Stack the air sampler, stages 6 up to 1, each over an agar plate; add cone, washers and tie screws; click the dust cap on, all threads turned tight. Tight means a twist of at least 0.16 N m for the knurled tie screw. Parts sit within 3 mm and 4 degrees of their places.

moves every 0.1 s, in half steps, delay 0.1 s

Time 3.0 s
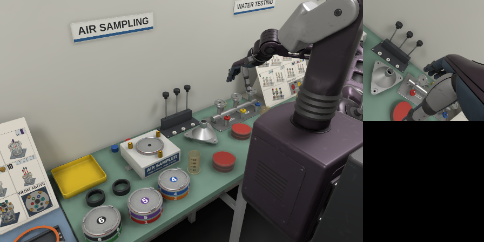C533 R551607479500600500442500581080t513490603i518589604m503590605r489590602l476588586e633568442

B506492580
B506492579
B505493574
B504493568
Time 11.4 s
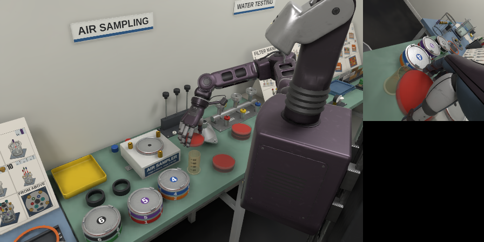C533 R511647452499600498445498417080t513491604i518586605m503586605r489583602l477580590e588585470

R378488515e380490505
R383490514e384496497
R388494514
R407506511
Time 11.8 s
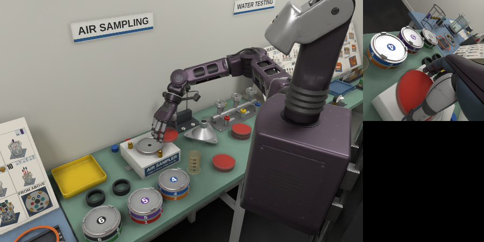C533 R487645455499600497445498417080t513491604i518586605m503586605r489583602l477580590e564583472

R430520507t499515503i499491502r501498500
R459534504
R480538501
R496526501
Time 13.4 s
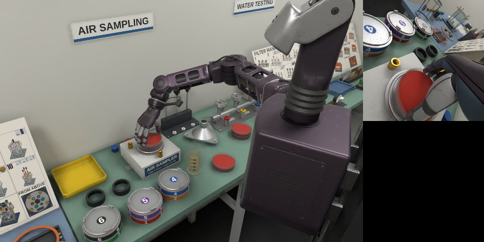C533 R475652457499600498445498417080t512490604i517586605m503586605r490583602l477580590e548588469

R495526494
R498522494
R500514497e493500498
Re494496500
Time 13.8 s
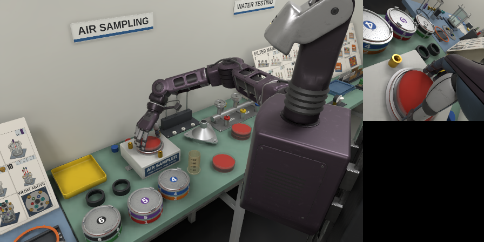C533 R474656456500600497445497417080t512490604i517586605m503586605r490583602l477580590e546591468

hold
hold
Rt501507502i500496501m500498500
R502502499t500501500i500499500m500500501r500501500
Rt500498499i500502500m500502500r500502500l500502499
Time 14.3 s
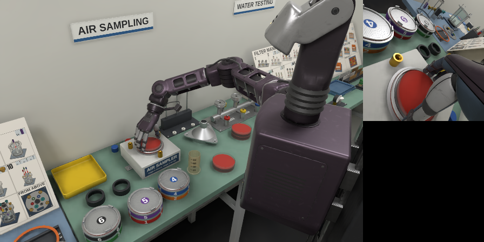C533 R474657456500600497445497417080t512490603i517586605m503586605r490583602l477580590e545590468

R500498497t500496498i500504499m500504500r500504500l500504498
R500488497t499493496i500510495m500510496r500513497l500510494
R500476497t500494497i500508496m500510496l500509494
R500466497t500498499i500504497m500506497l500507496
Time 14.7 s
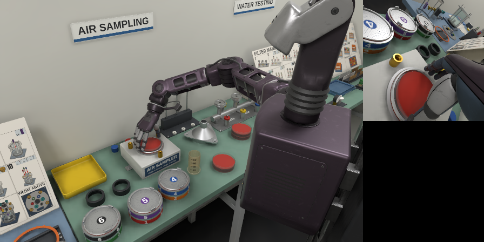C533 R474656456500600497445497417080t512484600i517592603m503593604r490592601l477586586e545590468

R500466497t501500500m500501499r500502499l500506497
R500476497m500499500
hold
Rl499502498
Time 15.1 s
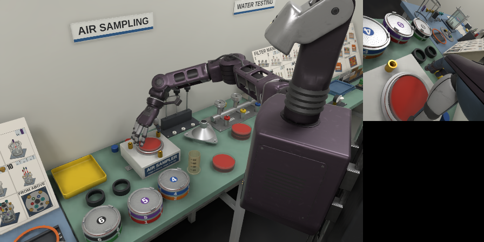C533 R474650456499600497445497417080t513483600i517592603m503596602r490596599l477592583e547587468

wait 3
Rt500501501i501501499m500499501r500493502l500501499
Rt500503502i502499500m501497502r500465500l501484506
Rt500505503i502498501m502495503r501443479l504455501
Rt500505502m502495502r502450461l506443478
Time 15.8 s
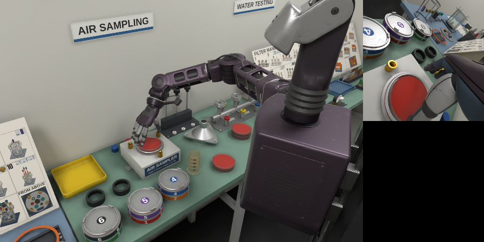C533 R474651456500600497445497417080t513484601i518590604m503595603r489584601l477588585e547587468

Rr501474459l504460462
Ri501500500m500498501
Rr501499494l500500486
Rr501500498l500501495
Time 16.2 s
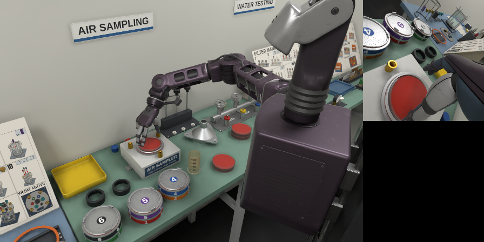C533 R474651456500600497445497417080t513489603i520589604m505590605r491534559l482532555e547587468

R502496499r500500498
Re501502502
Re504506502
R500498497e504514502
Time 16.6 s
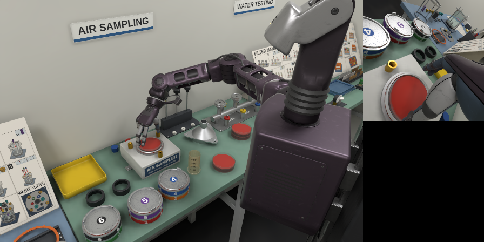C533 R474650456499600497445497417080t513489603i520589604m505589605r492534556l482533551e547587468

Re505516503
Re504520502
Re507522502
Re504522502
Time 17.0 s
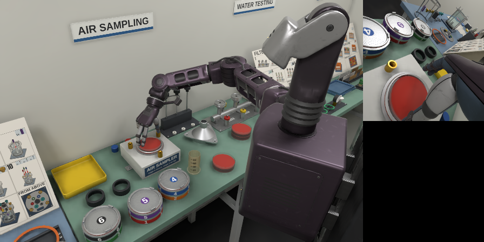C533 R474650456499600497445497417080t513489603i520589604m505589605r491534556l482533550e547590469

R500498497e506518500
R500500497e506516500
Re506512500
hold
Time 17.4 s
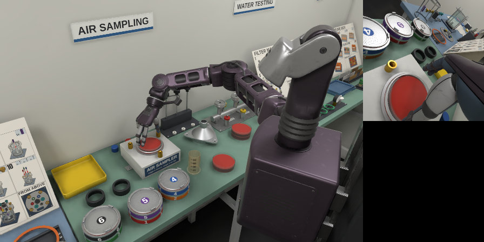C533 R474650456499600497445497417080t513489603i520589604m505589605r491534556l482533550e548594469

hold
hold
R498490486503518497500t500512502i500494501m500493500
R492482472505538496500t500518502i500489501m500488500
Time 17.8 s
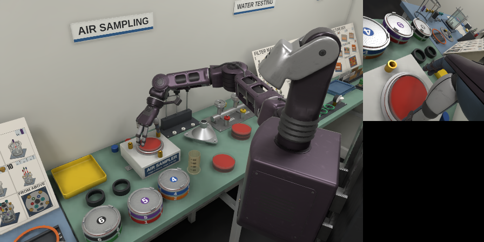C533 R474650456499600497445497417080t513489603i520589604m505589605r491534556l482533550e549595469

R488480458506554495500t500516501i500487500m500489500
R485488449508562493500t500511500i500489500m500489500e507452496
R481494445506566492500t500512500i500489500m500488500e490440488
R480498443506566492500t500515500i500488500m500488500e478448484
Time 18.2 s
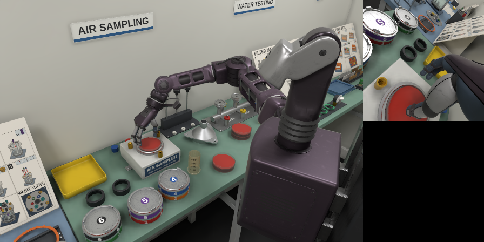C533 R472648450503600501421503438056t513507605i520575605m505576606r491534556l482533550e551588469

R482500442505568490500i500489500m500488500e467468483
R482500442502568490500t500504500i500489500m500488500
R479500444501568492500t500503500i500495500m500494500
R479502444499568490500t500499500i500499500m500499500
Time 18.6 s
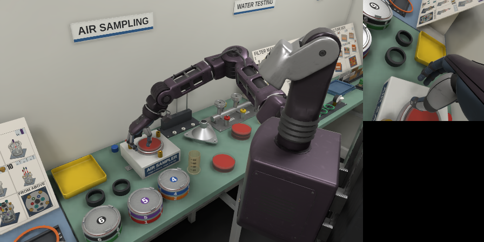C533 R468648439510599502403511479028t513520605i520561606m505561606r491534556l482533550e545580466

R479502444499568490500t500506499i500497499m500498499r500500499l501500499
R481504445499570490500t500500499i500499500m500499500
R481504445498568491500t500504499i500497500m500497499e431482451
R481502445497568490500t500507498i499496499m500495498r500500498l500500498e433484447
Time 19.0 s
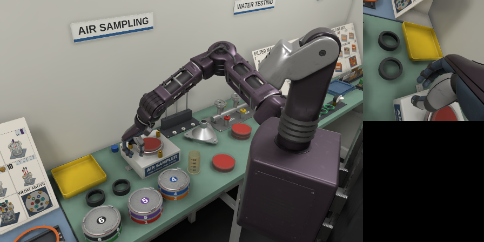C533 R464648428517598496404517524021t513523604i520557605m505558605r491533555l482533550e533575458

R481502445495568491500t501511497i499494498m500494498r500500497e437490446
R483502446493568492500t500497501i500501500m500501501r500500501l500500501e440496446
R483502446493568492500e444492440
R483502446491568492500r500500502e448492439
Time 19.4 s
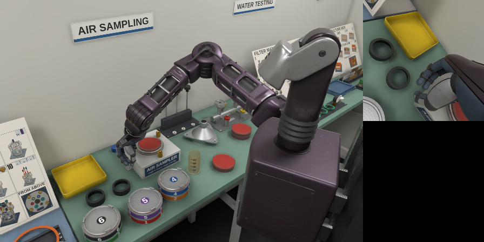C533 R461649418518597484426524563010t513530602i519553604m505553604r492533553l482533548e520573448

R483502443492568494500
R484502445490568495500
R486504446490566498500
R486504446490566498500e467510452
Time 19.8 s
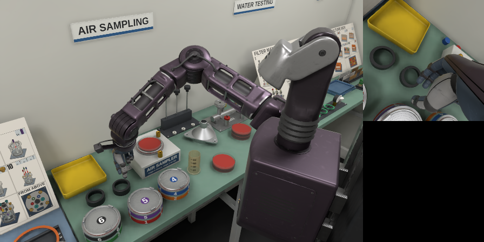C533 R457649407512595472463531587021t513522604i520556605m505556605r492533555l482533550e510573437

R487506445490566498500e469496442
R486506444489566499500e472496443
R487510445489566502500
R488516449489564502500
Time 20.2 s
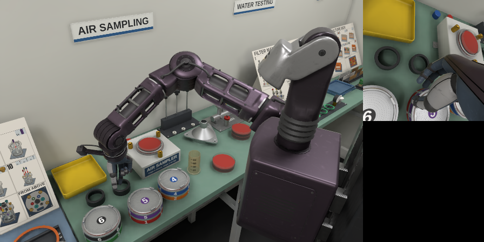C533 R454651396498593462505538592021t513522604i520556605m505556605r492533555l482533550e504573426

R491522462491552502500e481540487
R496526477494538502500e486548502
R499520490498520501500
R500510497
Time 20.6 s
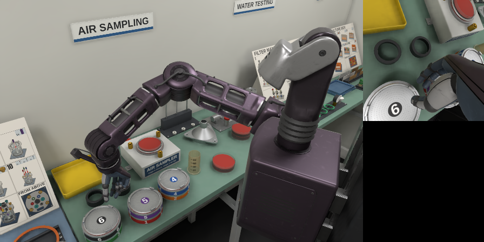C533 R451655388483590460536543582021t513522604i520556605m505556605r492533555l482533550e500580423

hold
hold
hold
R500520500498494501500
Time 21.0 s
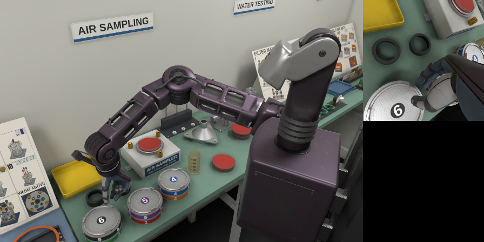C533 R451656388481590461539543581021t513522604i520556605m505556605r492533555l482533550e500581423

R500540500498490501500
R500548500500490500500
R500538500
R502522499
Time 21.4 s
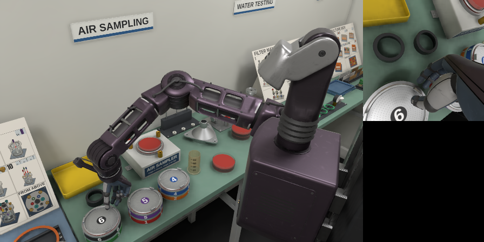C533 R451663389483590459535544583021t513522604i520556605m505556605r492533555l482533550e499585423

hold
hold
Rt500506500i500496500m500495500
hold
Ri500496500m500495500
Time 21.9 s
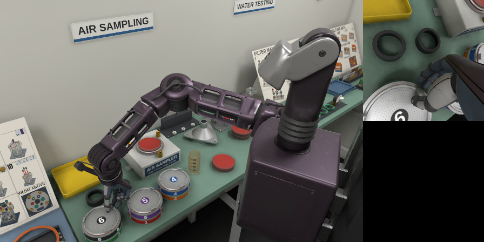C533 R451665389483590460534544583020t513523605i520556605m505556605r492533555l482533550e499587423

Rt500505500i500496500m500495500
Rt500505500i500496500m500495500
Rt500505500i500496500m500494500
Rt500502499i500498500m500499499
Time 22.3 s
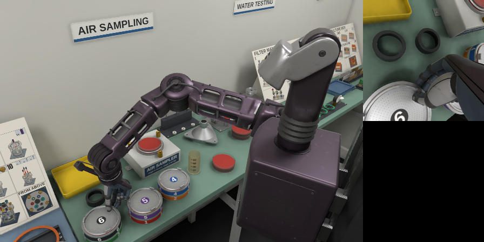C533 R451665389483590460534544583009t513528605i520550605m505549606r492533555l482533550e499587423

Rt500508497m500497498
Rt501513496i499497499m500496497r500500498l500500498
Rt501515495i499495498m500494497l501500498
Rr500500497
Rm500493497l501500498
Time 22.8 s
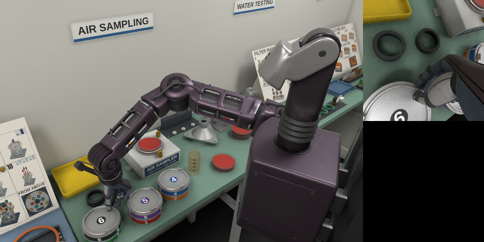C533 R451665389483590460534544583007t513529605i520549605m505549605r492533553l483533548e499587423

Rr500500498
Rr500500498l500500498
hold
Rm499493497r500500498l500500498
R500492500
R500476500r500500498l500501498
R502458506498496501500e508466506
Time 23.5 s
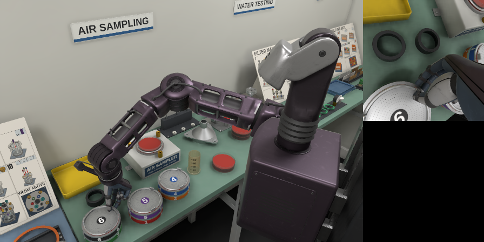C533 R451664389484590460535544583007t513529605i520549605m505549606r492533550l482533545e499587423

R506444519498488501500e516448513
R509444545500480500500r500501499l500501499e525440523
R513452570500474500500e535450544
R518462595500472500500e545466564
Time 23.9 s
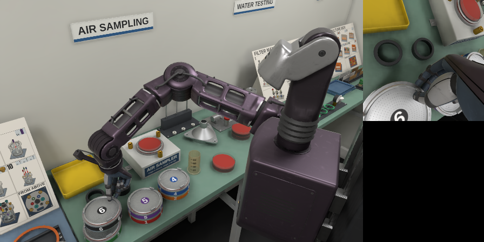C533 R452655392486590458529544585007t513529605i520549605m505549606r492533549l482534544e502578425

R521470611500468500500e554480578
R524474619500466500500t502513496i499495498r500501499e558490580
R524476619500466500500e561492574
R522476618500466500500
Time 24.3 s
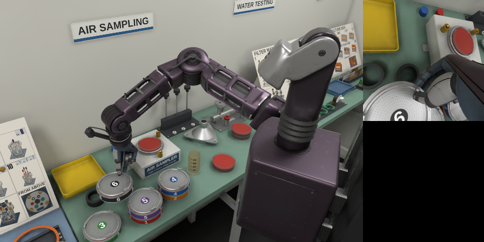C533 R456649413495590456510544589007t513529605i520549605m505549606r492534548l482535543e512573439

R524476619500466500500
R524476619500464500500t501513496r499501500
R524476617500466500500
R523478615500466500500e550508539
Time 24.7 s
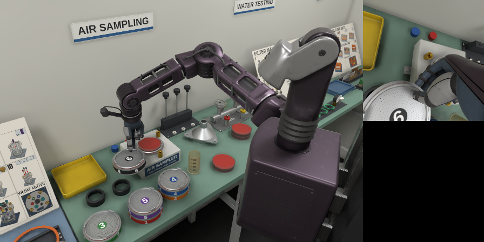C533 R461645437505590456489544589007t513530605i520549605m505549606r492535547l482535543e524574452

R521480614501466502500
R519488605501468502500
R518504585500472500500
R514520559502480499500
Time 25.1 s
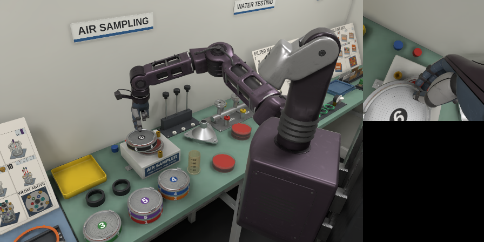C533 R465642460515590458469544584007t513530605i520549605m505549606r491535547l482535543e533576459

R508534530502486499500
R503530510500490500500
R501518502
hold
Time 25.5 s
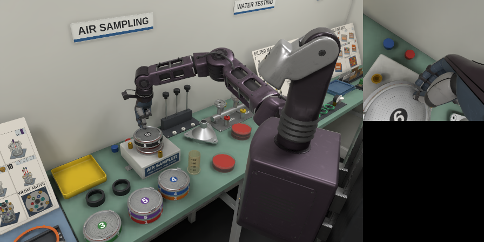C533 R467647469520590460460544580007t513530605i520549605m505549606r491535547l482535543e534581461

hold
hold
R503508495503500503500
R506520495502500506500
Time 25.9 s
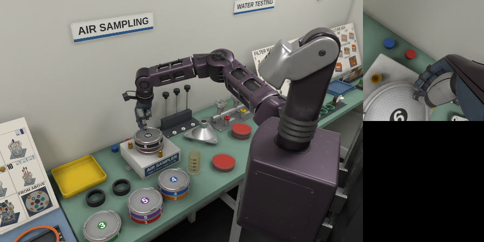C533 R467648469520590460459544580007t513530605i520549605m505549606r491535547l482535543e535582461

R506526495
R503522497
R500514497
hold
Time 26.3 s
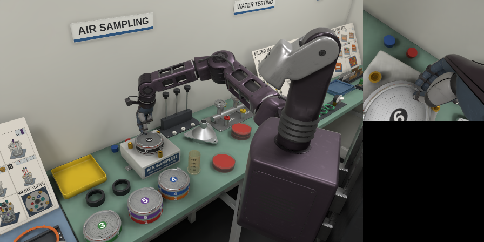C533 R468653469518591461458542580007t513530605i520549605m505549606r491535547l482535543e536584462

hold
hold
R500498497t500506498i500497499m500496498
R500500497t499500500i500499500m500499500
R500498497t500498500i500502500m500502500
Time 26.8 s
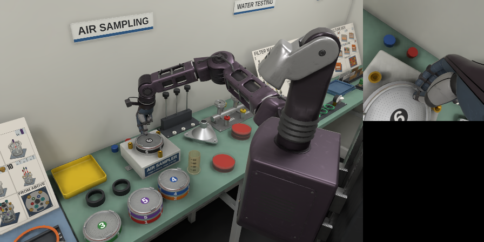C533 R468653468517591461458542580007t513529605i520549605m505549606r491535547l482535543e536584462

R500494497t500496500i500505500m500505500
R500486497t500492500i500508500m500508500r500500501l500500501
R502476499t500493499r500499504l501498502
R503466497t500496499i500502500m500503499r500499503l500499504
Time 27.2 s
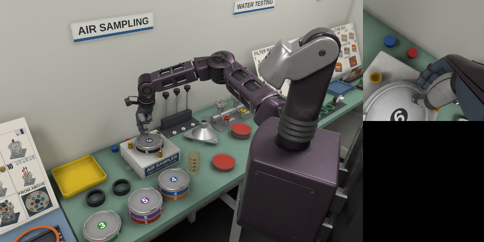C533 R467652468517590461458543580019t513523605i520556605m505555606r491535548l482535544e536584462

R502466496r500499505l500499503
R500476497t500501500
Rr500499504l501500501
Rr500500502l501500501
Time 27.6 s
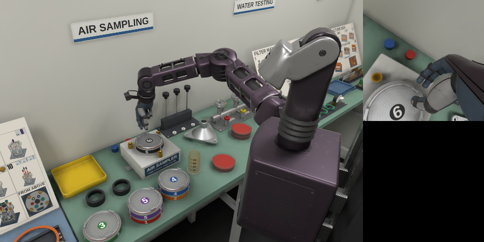C533 R468647468518590461458543580022t513522604i520556605m505557605r491534553l481533547e537582462

Rr500500502l501500501
Rl500500501
Rt500498501i500503501m500501501l500500501
Rt500486502i500517500m500509501r500499504l500500502
Rt498468499i499536495m500525500r499508525l501498512
Rt500456489i499542489m499539494r496539541l498516534
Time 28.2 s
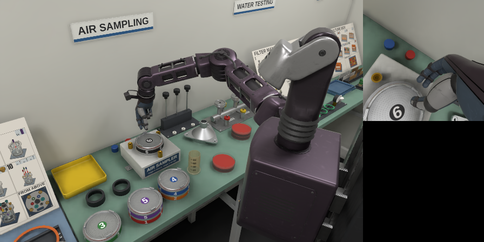C533 R468647468518590461458543580029t513518605i520561606m505559606r491533556l482533549e537582462

Rt500462485i497534486m498541487r498569529l494551534
Rt500476485i498520489r499568507l491569510
Ri499510493l492554490
Rm500507495r501516492l499525485
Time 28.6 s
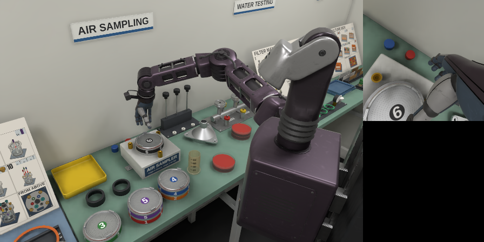C533 R468647468518590461458543580080t512473593i518606593m504604596r489594596l476577588e537582462

Rt500499498m500504497r500505496l501508492
R509492498501494502500t501506505i500488509m500488508r500488509l503493507
R521482497505482503500t501511509m500488509r500488509l502493507
R545478501507466505500t501511509i500487509m500488509r500488509l501492508
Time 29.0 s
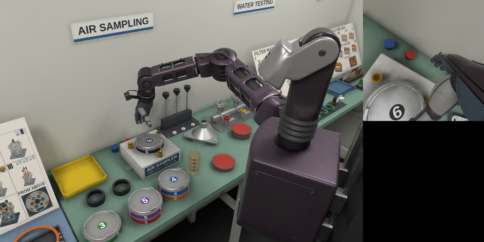C533 R468647468518591461457542580080t512470590i518608592m504608593r489608590l475601574e537581463

R572484501511450506500t500508505i500494503m500495503l501495504
R592492503512440508500t500505502i500496502m500496502r500497502e610496532
R600500503511436509500t500503502i499500500m500499500
R601502500508434509500t500497498i500498501m500498501
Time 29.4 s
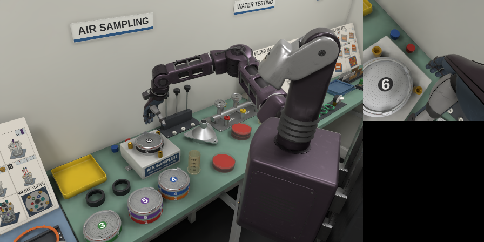C533 R480644470523594474433535566080t513482599i518595600m504596602r489596599l477592583e553580468

R603504501506434510500t500494497i500499501m500499501e633552517
R601504495505434512500t500502501
R602506489505434512500t500504502
R598504476503434513500
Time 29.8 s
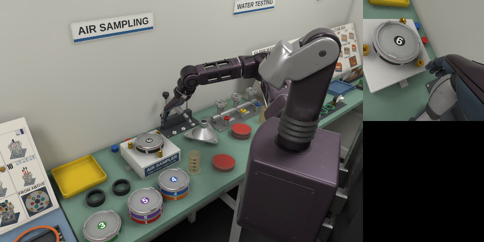C533 R500645470524597490409526531080t513479598i518594601m504594603r489596599l477592583e578588471

R595504463502436514500t500501500i500499500
R591504453500434513500t500501500i499500500
R588506446499434511500i500501500
R585506440498434513500i500501500
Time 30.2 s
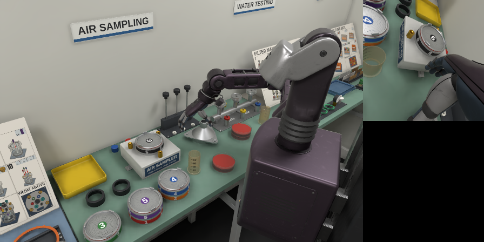C533 R519646465516599501402516489080t513484600i518594601m504594603r489596599l477592583e601599466

R581508438495434512500
R577514442494438511500
R568522450491442508500
R555536460491448508500e533504471
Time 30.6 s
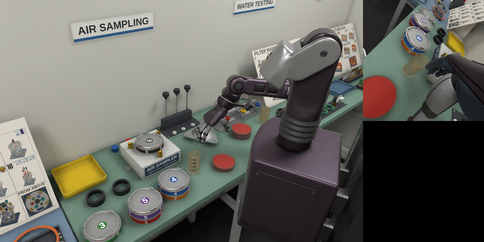C533 R535648453505600505415507448080t513484600i517595601m504594603r489596599l477592583e616607457

R539548472491452505500
R524556482493458504500
R511556491494466502500e488486513
R503544497497478503500e488486513
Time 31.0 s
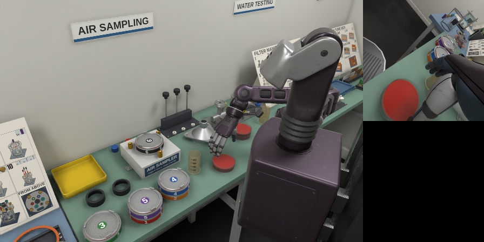C533 R544656447500600500437500423080t513484600i517595601m504594603r489596599l477592583e621608453

hold
hold
hold
R499500498
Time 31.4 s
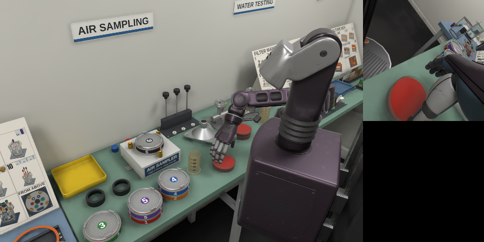C533 R544662447498600498444498417080t513484600i517595601m504594603r489596599l477592583e619606455

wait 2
R497500500
R496500498
R496500498
hold
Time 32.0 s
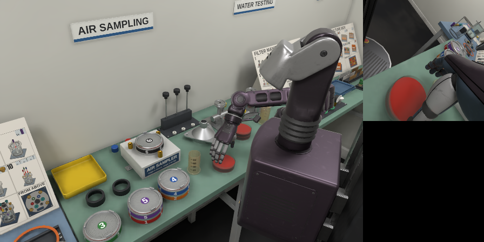C533 R544662447498600498444498417080t513484600i517595601m504594603r489596599l477592583e618606455

hold
R498522501499498498500
R500540503
R500546503
R498536501
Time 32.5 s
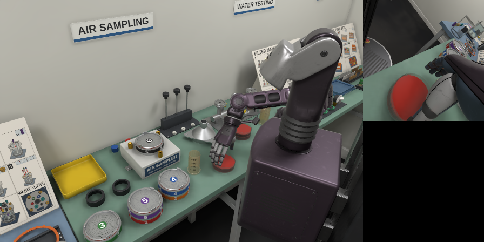C533 R544666447499600498445498416080t513484600i517595601m504594603r489596599l477592583e617605456

R500522500
hold
hold
Rt500503502i500493503m500494502r500493503l500493504
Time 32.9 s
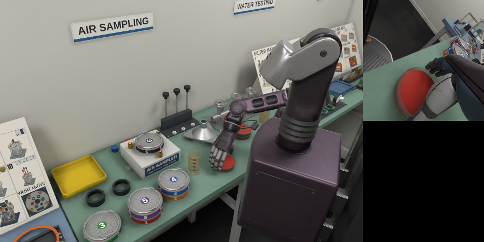C533 R544671447499600498445498416080t513484600i517595601m504594603r489596599l477592583e616605457

Rt500510504i500487504m500488502r500487503l500489507
Rt500511504i500488503m500488502r500488502
Rt500509503r500494500l500495503
Rt500499500i500497501m500499501r500495500l500497502
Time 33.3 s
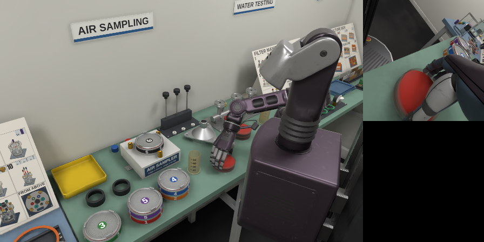C533 R544671447499600498445498416080t513489603i518585605m504585605r489583602l476582589e616605457

Rt500504501i500495502m500498501
Rt500510502i500493502m500497501
Rt500512502r500499500
Rt500514504i500489501m500493500l500496502
Rt499514504r500498500
